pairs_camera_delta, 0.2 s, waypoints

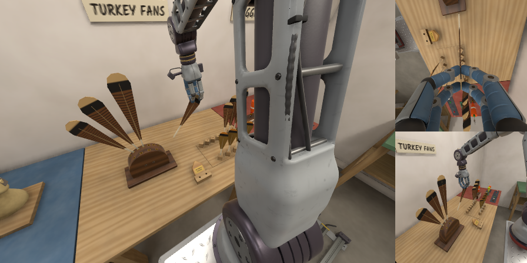R -9 -151 596, 17 74 66, -37 -57 73, 0, tips 19 -6 145, 18 5 146, -18 5 146, -18 -6 146. Base. Camera 590, 0 -76 -65

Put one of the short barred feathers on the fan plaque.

position x=-34 y=+26 z=-11 rotation rx=-1.5 ry=-11.3 rz=+2.3 thumb thumb_x=+0 thumb_y=+27 thumb_z=-18 index index_x=+0 index_y=-39 index_z=-31 middle middle_x=+0 middle_y=-39 middle_z=-31 ring ring_x=+0 ring_y=+39 ring_z=-30
